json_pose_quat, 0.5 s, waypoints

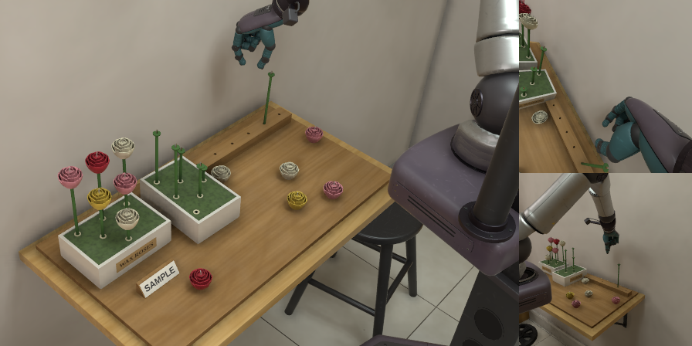R 579 150 1021, 1 -1 -100, 77 64 0, 13, tips 15 27 124, 15 67 125, 6 43 74, -10 40 66, -22 39 60. Base. Camera -476 985 1848, 58 -49 -65, -59 -80 7
{"arm": {"position": [0.579, 0.150, 1.021], "rotation": [0.007, 0.424, 0.906, -0.002], "gripper": 0.013, "thumb": [0.015, 0.027, 0.124], "index": [0.015, 0.067, 0.125], "middle": [0.006, 0.043, 0.074], "ring": [-0.010, 0.040, 0.066], "little": [-0.022, 0.039, 0.060]}, "base": [0.000, 0.000, 0.000]}

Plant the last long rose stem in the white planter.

{"arm": {"position": [0.596, 0.072, 0.987], "rotation": [0.004, 0.424, 0.906, -0.001], "little": [-0.021, 0.039, 0.059]}}
